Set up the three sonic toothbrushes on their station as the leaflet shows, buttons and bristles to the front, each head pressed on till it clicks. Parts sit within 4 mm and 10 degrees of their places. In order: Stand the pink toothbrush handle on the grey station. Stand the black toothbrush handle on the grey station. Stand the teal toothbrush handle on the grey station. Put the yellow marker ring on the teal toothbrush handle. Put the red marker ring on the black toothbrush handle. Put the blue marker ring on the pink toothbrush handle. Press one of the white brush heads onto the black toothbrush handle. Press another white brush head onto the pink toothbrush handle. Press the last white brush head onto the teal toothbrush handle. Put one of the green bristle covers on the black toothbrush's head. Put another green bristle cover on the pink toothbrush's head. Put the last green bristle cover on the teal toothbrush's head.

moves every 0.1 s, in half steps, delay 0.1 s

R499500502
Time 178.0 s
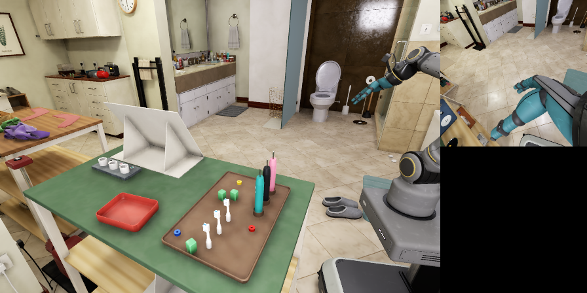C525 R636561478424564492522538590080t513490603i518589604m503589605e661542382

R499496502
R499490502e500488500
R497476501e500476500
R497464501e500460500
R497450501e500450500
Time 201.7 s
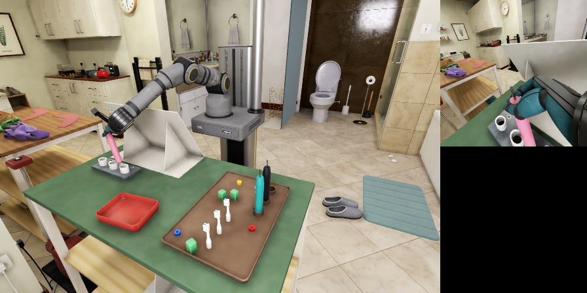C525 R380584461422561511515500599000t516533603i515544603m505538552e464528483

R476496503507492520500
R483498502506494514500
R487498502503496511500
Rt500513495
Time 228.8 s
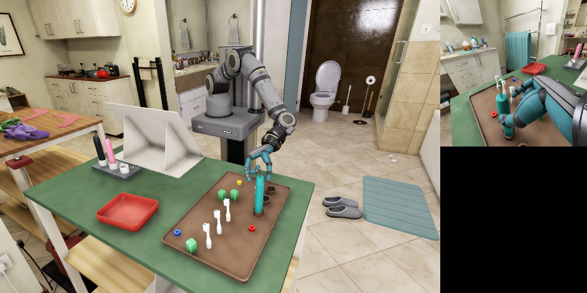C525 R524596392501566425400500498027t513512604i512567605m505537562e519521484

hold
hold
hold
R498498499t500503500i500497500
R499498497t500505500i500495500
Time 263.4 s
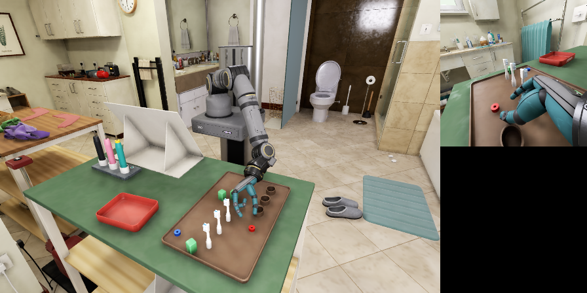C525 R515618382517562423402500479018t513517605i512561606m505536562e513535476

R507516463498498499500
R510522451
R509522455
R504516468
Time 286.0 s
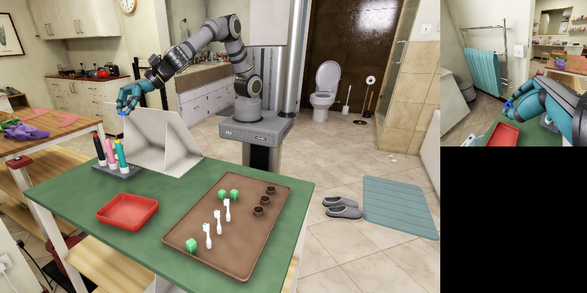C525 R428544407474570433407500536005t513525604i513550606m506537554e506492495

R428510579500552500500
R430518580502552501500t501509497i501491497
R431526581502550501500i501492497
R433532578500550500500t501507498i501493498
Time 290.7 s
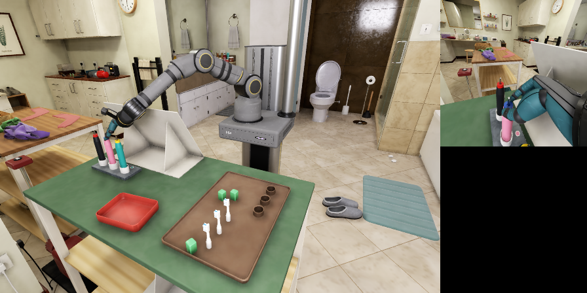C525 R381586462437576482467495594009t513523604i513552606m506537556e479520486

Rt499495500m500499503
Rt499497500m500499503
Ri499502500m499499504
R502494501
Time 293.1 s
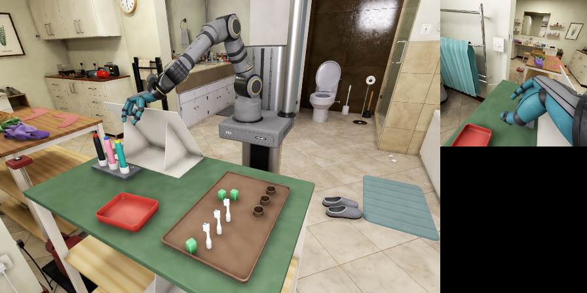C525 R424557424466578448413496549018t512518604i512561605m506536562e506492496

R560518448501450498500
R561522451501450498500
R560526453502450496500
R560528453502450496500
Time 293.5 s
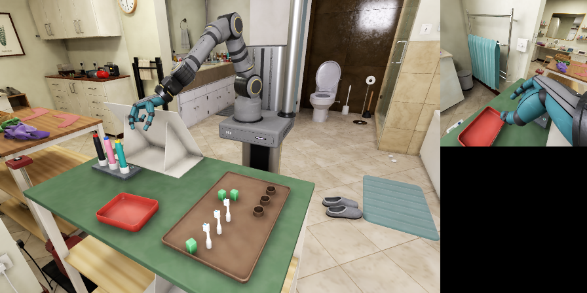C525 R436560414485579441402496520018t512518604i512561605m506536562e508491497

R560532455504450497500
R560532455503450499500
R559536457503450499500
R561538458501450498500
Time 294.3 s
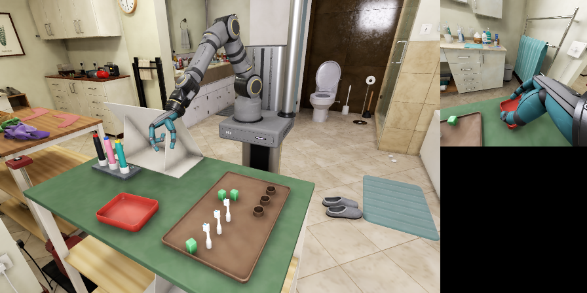C525 R457571400520581445407498464018t512518604i512561605m506536562e505493494

R561546467503452499500
R561546467502452501500
R560548469502450501500
R564552469502450501500
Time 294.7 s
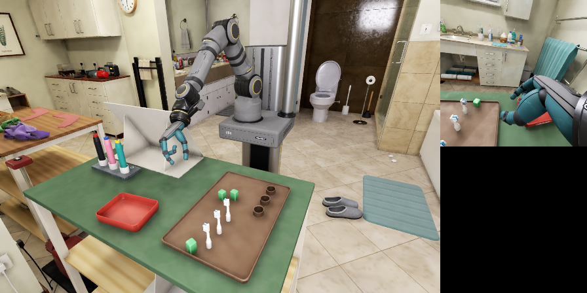C525 R468579394534582454420499440018t512518604i512561605m506536562e503496488

R572558468502450501500
R581566468502454501500
R590572469502460501500
R587570474500470500500
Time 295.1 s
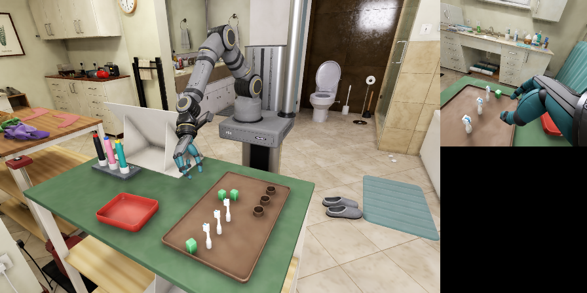C525 R479589389544583466440499420018t512518604i512561605m506536562e499502482

R572558480500480500500
R551540486
R530524491
R516514495
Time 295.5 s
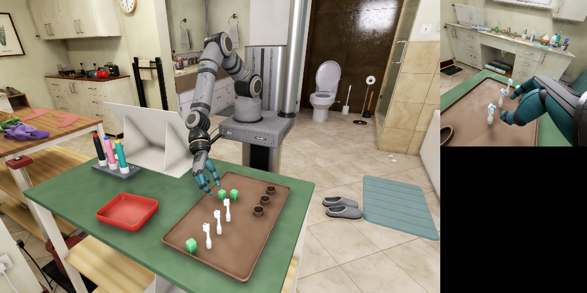C525 R491598386548583473452499412018t512518604i512561605m506536562e497508477

hold
hold
hold
hold
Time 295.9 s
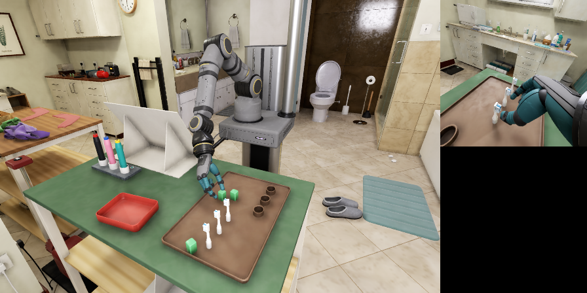C525 R495601385549583473453499412018t512518604i512561605m506536562e496509476

R504506497t500501500i500499500
R511514492501500498500t501505499i501495499m500500499
R524530486t500501500i500499500m499500500
R533540481501498498500t500504500i500496500m500500499
R531538485t500500501i500501501m500500501
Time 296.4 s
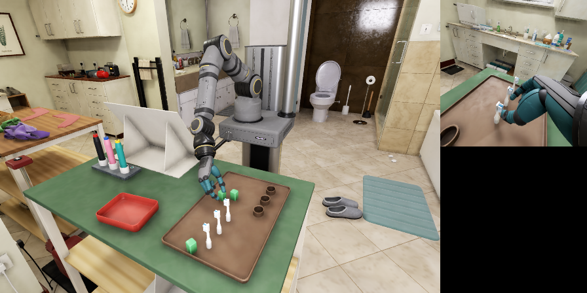C525 R496603384549583473452500412014t513520604i513558605m506536562e496510475

R522526489t500502500i500498500
R510514494t500499500i500501500
Rt500499500
hold
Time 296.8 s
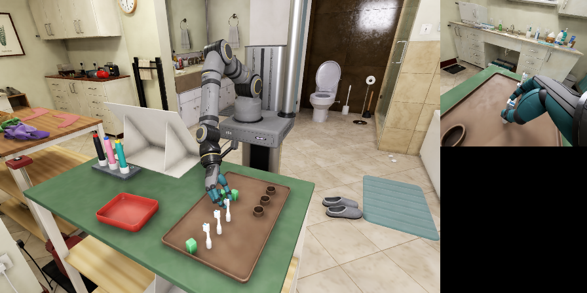C525 R500608382550583474453500412013t513521604i513557605m506536563e497514472

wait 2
Rt500504500i500496500
hold
Rt500505500i500495500
Rt500504500i500495500
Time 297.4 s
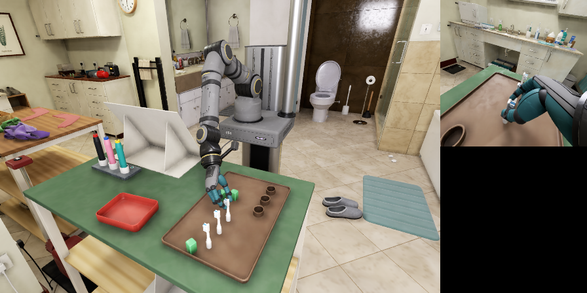C525 R500608382550583474453500412012t513521604i513557605m506536563e497514471

Rt500504500i500495500
Rt500504500i501495500
Rt500504500i501495500
Rt500504500i501495500
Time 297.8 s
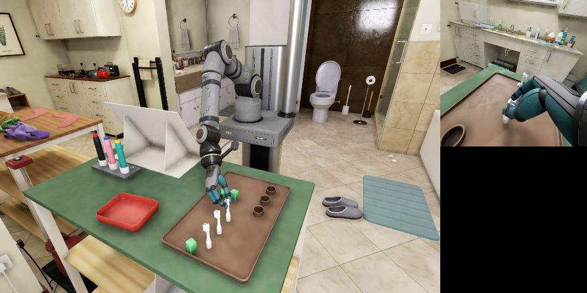C525 R500608382550583474453500412004t513527604i513551605m506536563e497514471

Rt500503499i500496499m500500499
Rt501510497i502489496m500500498
Rt502517493i503483492m500500497
Rt502518493i503483492
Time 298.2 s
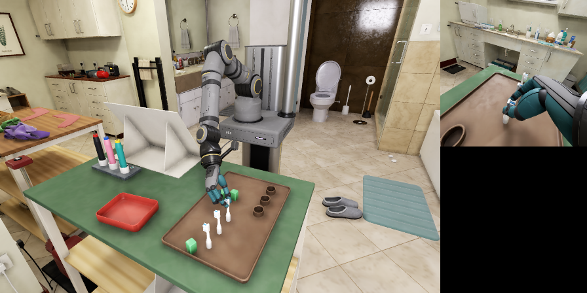C525 R500608382550583474453500412002t513528605i514548606m506536562e497514471

R500494500t502519493i502482492m500500497
R499484502m500500497
R496466503
R491444509m500500497
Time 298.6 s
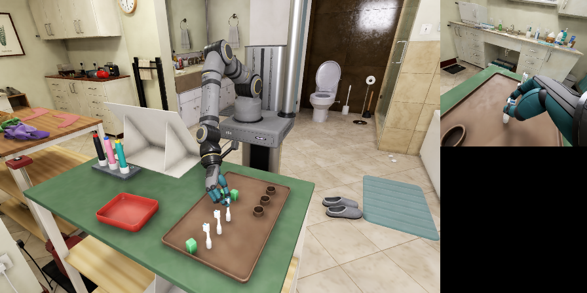C525 R501607382550583474453500412000t513529604i516548605m506536558e497514472

R477422522500502500500
R459406537500504500500
R439398554500508500500t504518493m500500498
R426398565500514500500
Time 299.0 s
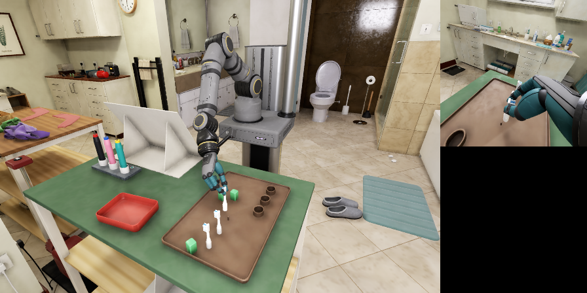C525 R498597384549583473452500412000t512530604i516548605m506536556e498507477

R416404571501520498500
R408410573501528498500m500501498
R404414573501536498500
R399418573500542500500
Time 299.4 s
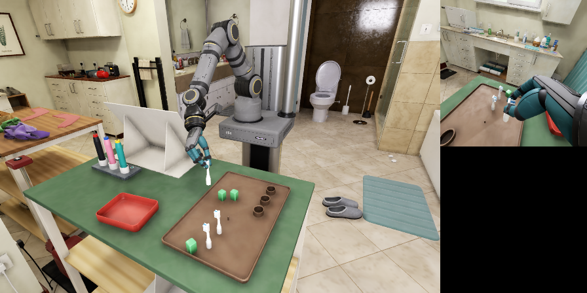C525 R485581395546583469444500417000t512530604i516548605m506537554e504496488

R397424574502546501500
R394430575502548501500t505518493
R392434574500548500500
R390438573500548500500
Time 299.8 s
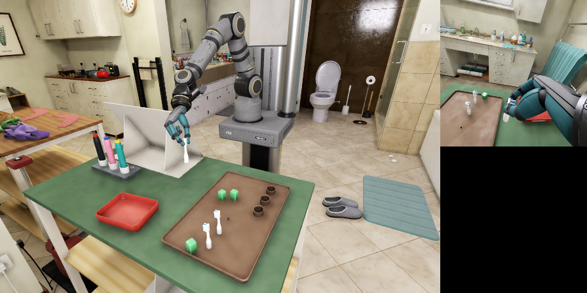C525 R468568407537583458425500434001t512530604i516548605m506537553e511490497

R386442573500548500500
R384446572500548500500
R384452572500548500500
R381454572500548500500
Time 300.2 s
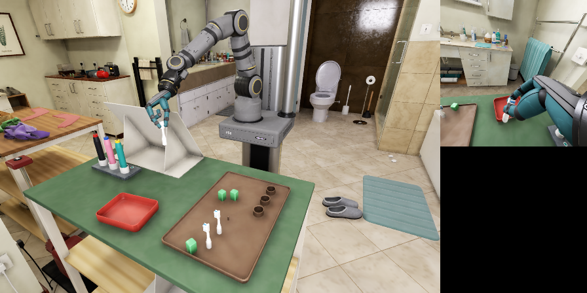C525 R449558418525583450410500456001t513529604i516548605m506537553e514488502

R381460572502546501500
R380464571502546501500t505518493
R378470571502548501500
R377474572500548500500
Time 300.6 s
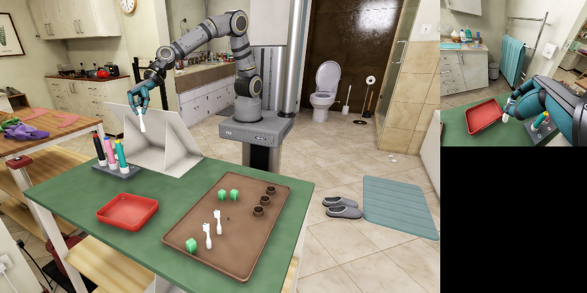C525 R429551430511583445402501481001t514529604i516548605m506537553e513488502

R375480571500548500500
R375486571500548500500
R375494571500548500500
R377500572499548502500
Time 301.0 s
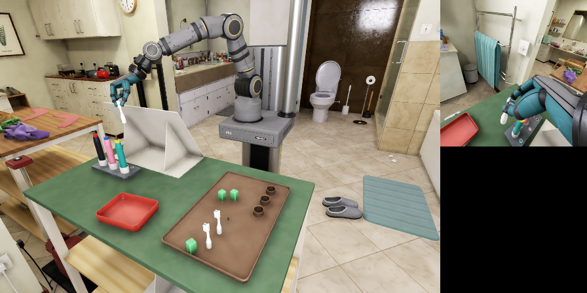C525 R409547442496583444400501508001t516529604i516548605m506537553e507491498

R377510572501546503500
R379520573501542503500
R381532572501536503500
R386544573499530502500
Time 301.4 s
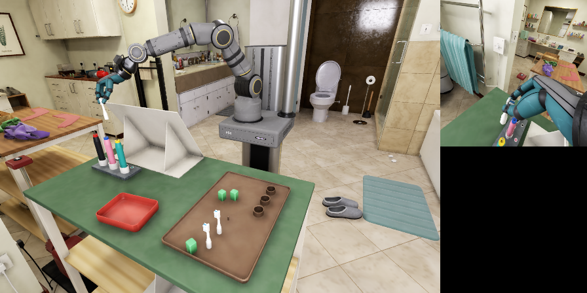C525 R388548454482583447406501533001t516529604i515548605m506537553e497498491

R399554569499522502500
R418560560500516500500
R440558547
R460548533
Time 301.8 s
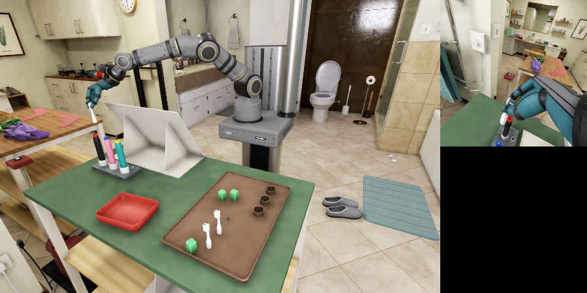C525 R372554464475583450411500546001t516529604i515548605m506537553e484510490

R477534522499502502500
R487522511
hold
hold
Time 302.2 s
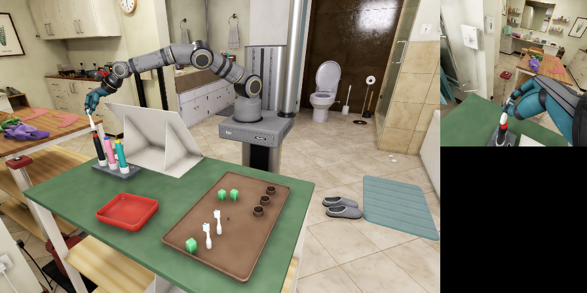C525 R365563470473583451413500549001t516529604i515548605m506537553e479515491

hold
hold
R500502500506498506500
R497504501513496509500
R497508501513496509500
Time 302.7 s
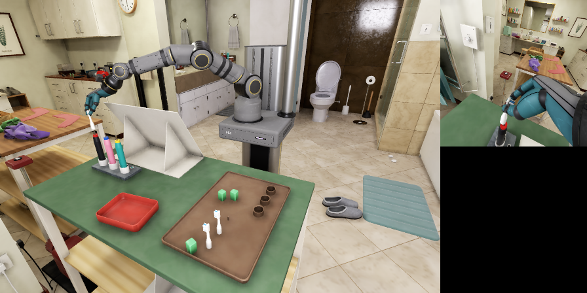C525 R365563470473583451413500549001t516529604i515548605m506537553e479515491

R500510500
R501512498
R500512500
R500514500
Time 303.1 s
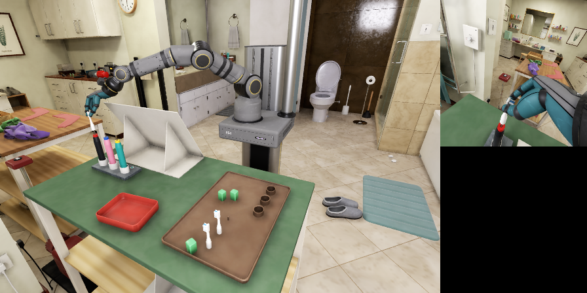C525 R365565471470585456412493547001t516529604i515548605m506537553e480515490

R500514500t501518493
R500512500
R500506500
R500504500
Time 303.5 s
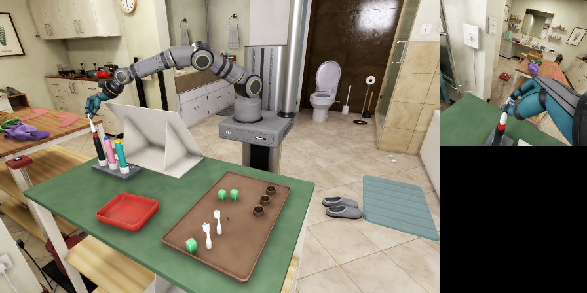C525 R365567471470584456412493547001t516529604i515548605m506537553e479515490

hold
hold
R500506500
R500512500
R500516500
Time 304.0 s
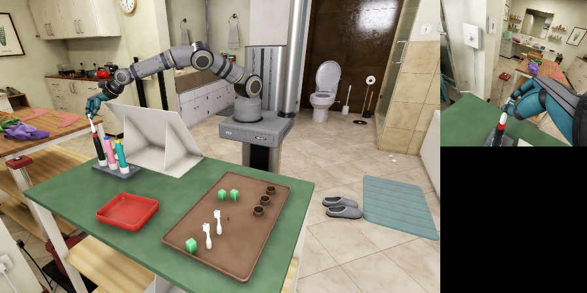C525 R365567471470584456412493547001t516529604i515548605m506537553e479515490

R499518497
R499516497
R501518498
R500520500
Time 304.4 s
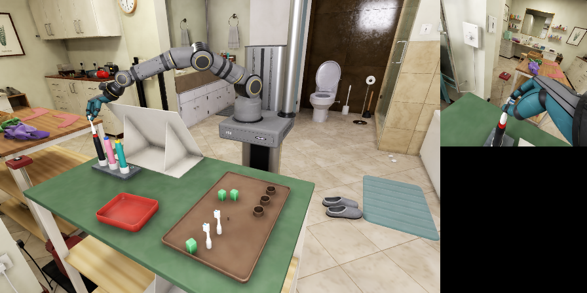C525 R365569471470584455412493547001t517529604i516548605m506537553e479516490

R500522500
R498520499t499518493
hold
R499508497
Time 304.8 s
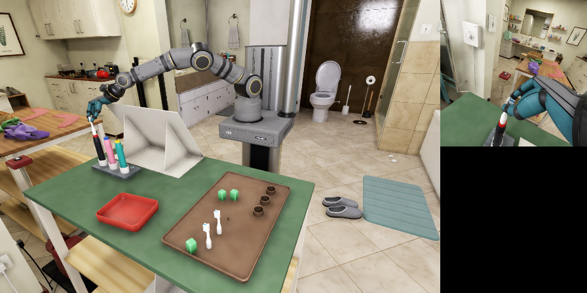C525 R365570471469584455412493547001t517529604i516548605m506537553e479516490

R499504497
R499502497
hold
hold
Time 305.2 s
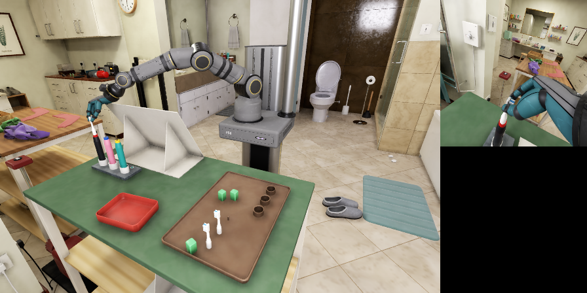C525 R365570471470584455412493547001t516529604i516548605m506537553e479516490

R498500499500500500500
hold
hold
hold
R500500500
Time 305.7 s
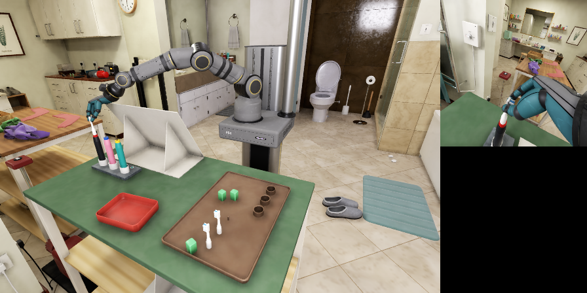C525 R365570471470584455412493547001t516529604i515548605m506537553e479516490

hold
hold
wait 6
Rt499510497i500489496
Rt500501500i500499500
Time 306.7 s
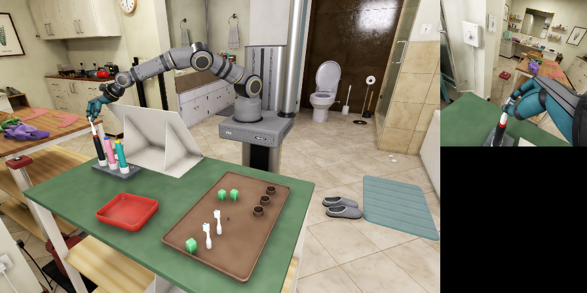C525 R365570471470584455412493547001t516530604i515548606m506537553e479516490

R500500500t500499500i500501500
Rt501499500i501502500
Rt500498500i500502500
Rt500498500i500502500
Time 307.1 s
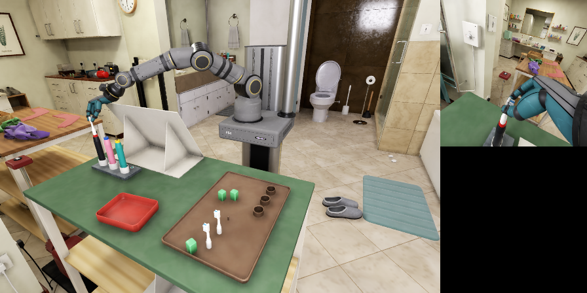C525 R365570471470584455412493547004t516527604i515551606m506537553e479516490

Rt498492500i499508500m500499503
Rm500500505
Rt498494500i498506500m500500505
Rt498498500m500500505
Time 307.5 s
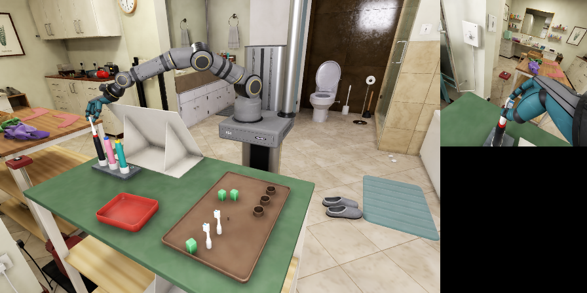C525 R365570471470584455412493547013t514521605i514557606m506537556e479516490

Rm500500505
hold
R500496500
R502488501m500500501
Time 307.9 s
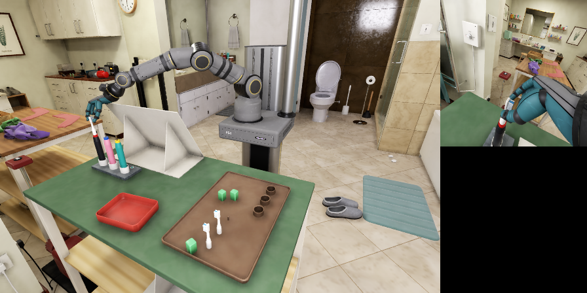C525 R365570471470584455412493547015t513520605i513559606m506537561e479516490

R507466499500498500500
R516436495500496500500
R532410483500490500500
R548392467500486500500
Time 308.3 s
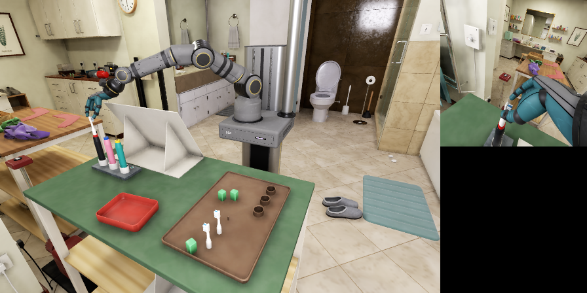C525 R366564470470584455411493546015t513520605i513559606m506537562e480514490

R564394448498478499500
R578406431498472499500
R589426419498464499500
R599448410499458497500
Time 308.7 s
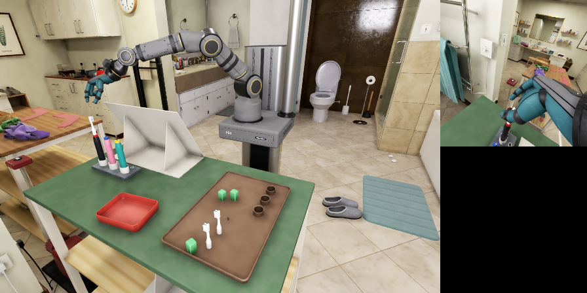C525 R377547462476584451406493535015t513520605i513559606m506537562e489504492

R603468406497456496500
R604488404497454496500
R605502402496454498500
R605516402496452498500
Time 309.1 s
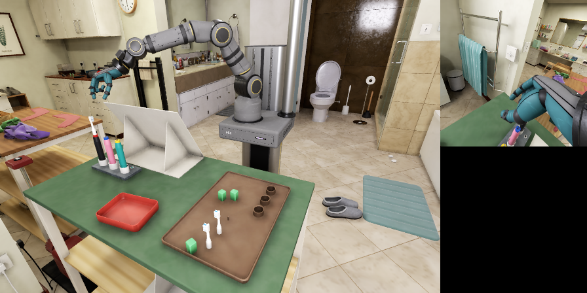C525 R394542446490583446401495511015t513520605i513559606m506537562e498496495

R606526405497452496500
R605536407499454497500
R604542408499454497500
R603548410499454497500
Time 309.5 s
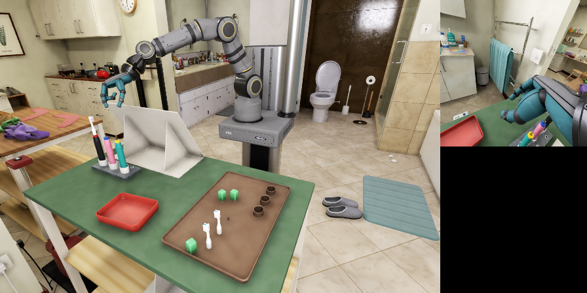C525 R412547431505583444401495485015t513520605i513559606m506537562e502493498

R602554412499454497500
R602558416500454496500
R602562416500454496500
R601564418499456497500
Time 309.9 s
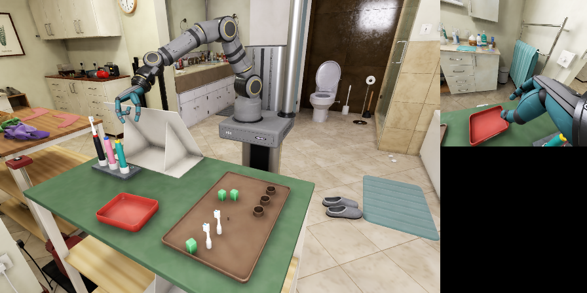C525 R429555416520583448409497460015t513520605i513559606m506537562e502493498

R601568418501456498500
R600570420501456498500
R599572422501456498500
R599574422501456498500
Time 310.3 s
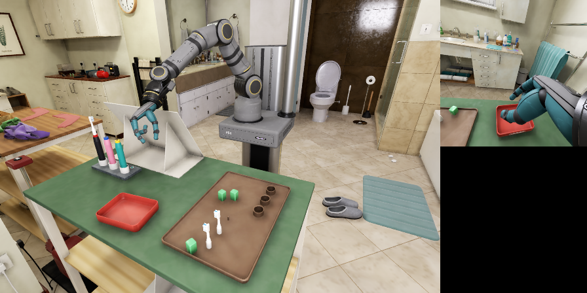C525 R446567403533583455421498438015t513520605i513559606m506537562e498496495

R599574422501456498500
R600576424501458498500
R599578426501462498500
R600580429501468498500
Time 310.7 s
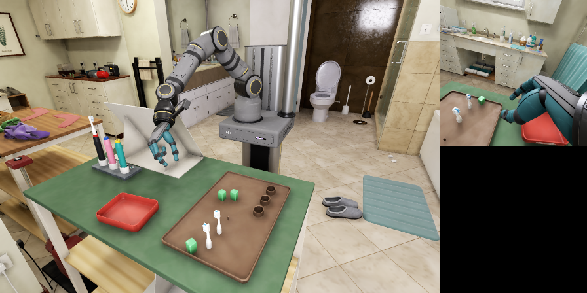C525 R463579391544583465439499421015t513520605i513559606m506537562e493503488

R597582430500474500500
R596582431500482500500
R586576437500488500500
R572562450
